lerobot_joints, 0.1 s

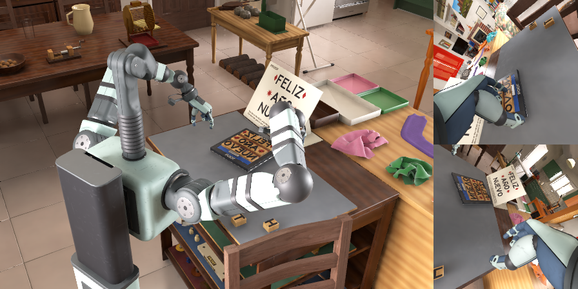R joints 170 62 43 117 68 -20 -51, 436 -297 276, 0 0 -100, 97 26 0, 28, tips 12 11 104, 12 68 105, 5 37 63, -8 34 56. L joints 140 8 -6 88 -44 -35 -51, 541 145 166, 1 -1 -100, -32 95 -1, 39, tips 13 -4 105, 13 -74 105, 5 -37 62, -8 -34 55. Torso joints 652. Base. Camera -661 -837 1108, 66 50 -55, 61 -79 0
{"right_j1.pos": 169.7, "right_j2.pos": 61.7, "right_j3.pos": 43.4, "right_j4.pos": 117.0, "right_j5.pos": 68.0, "right_j6.pos": -19.8, "right_j7.pos": -51.1, "right_grip.pos": 35, "right_thumb_x.pos": 12.2, "right_thumb_y.pos": 11.3, "right_thumb_z.pos": 104.3, "right_index_x.pos": 12.3, "right_index_y.pos": 67.7, "right_index_z.pos": 105.3, "right_middle_x.pos": 4.7, "right_middle_y.pos": 36.7, "right_middle_z.pos": 62.6, "right_ring_x.pos": -8.1, "right_ring_y.pos": 33.6, "right_ring_z.pos": 55.5, "left_j1.pos": 140.1, "left_j2.pos": 8.5, "left_j3.pos": -6.0, "left_j4.pos": 88.3, "left_j5.pos": -43.9, "left_j6.pos": -35.1, "left_j7.pos": -50.7, "left_grip.pos": 48, "left_thumb_x.pos": 12.6, "left_thumb_y.pos": -4.0, "left_thumb_z.pos": 104.9, "left_index_x.pos": 12.5, "left_index_y.pos": -74.0, "left_index_z.pos": 105.4, "left_middle_x.pos": 5.5, "left_middle_y.pos": -36.6, "left_middle_z.pos": 61.9, "left_ring_x.pos": -8.3, "left_ring_y.pos": -34.0, "left_ring_z.pos": 55.5, "t1.pos": 652.3, "forward.pos": 0.0, "left.pos": 0.0, "turn_left.pos": 0.0}

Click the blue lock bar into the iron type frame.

{"right_j1.pos": 169.5, "right_j2.pos": 61.6, "right_j3.pos": 43.4, "right_j4.pos": 116.8, "right_j5.pos": 67.8, "right_j6.pos": -19.7, "right_j7.pos": -51.2, "right_grip.pos": 35, "right_thumb_x.pos": 12.2, "right_thumb_y.pos": 11.2, "right_thumb_z.pos": 104.3, "right_index_x.pos": 12.3, "right_index_y.pos": 67.6, "right_index_z.pos": 105.1, "right_middle_x.pos": 5.2, "right_middle_y.pos": 36.7, "right_middle_z.pos": 62.2, "right_ring_x.pos": -8.2, "right_ring_y.pos": 33.7, "right_ring_z.pos": 55.0, "left_j1.pos": 151.2, "left_j2.pos": 9.4, "left_j3.pos": -11.9, "left_j4.pos": 98.7, "left_j5.pos": -41.3, "left_j6.pos": -33.2, "left_j7.pos": -48.0, "left_grip.pos": 49, "left_thumb_x.pos": 12.6, "left_thumb_y.pos": -4.1, "left_thumb_z.pos": 104.9, "left_index_x.pos": 12.5, "left_index_y.pos": -74.1, "left_index_z.pos": 105.4, "left_middle_x.pos": 5.5, "left_middle_y.pos": -36.6, "left_middle_z.pos": 62.0, "left_ring_x.pos": -8.3, "left_ring_y.pos": -34.0, "left_ring_z.pos": 54.9, "t1.pos": 652.2, "forward.pos": 0.0, "left.pos": 0.0, "turn_left.pos": 0.0}
